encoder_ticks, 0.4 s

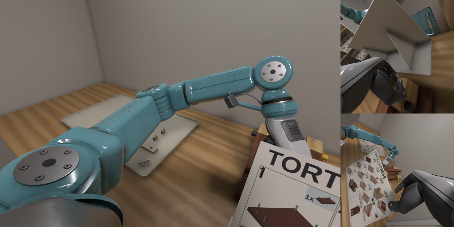R joints 136 47 -61 91 121 -102 3, 420 -200 383, 0 0 -100, 50 87 0, 17, tips 15 24 124, 15 69 125, 7 44 74. L joints 93 47 -62 100 116 -88 -50, 470 161 106, 0 0 -100, 29 96 0, 8, tips 19 -31 106, 18 -64 108, 7 -43 72. Torso joints 192. Base. Head 60 31. Camera 164 78 408, 43 74 -52, 87 -50 0
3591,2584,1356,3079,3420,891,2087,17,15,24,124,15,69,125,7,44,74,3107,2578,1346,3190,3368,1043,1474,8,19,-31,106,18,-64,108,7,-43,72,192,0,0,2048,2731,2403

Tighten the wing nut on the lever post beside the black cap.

3591,2584,1356,3080,3420,892,2088,17,15,24,124,15,70,125,7,44,74,3123,2507,1332,3104,3411,922,1291,10,17,-29,106,18,-64,108,6,-43,74,193,0,0,2048,2731,2403
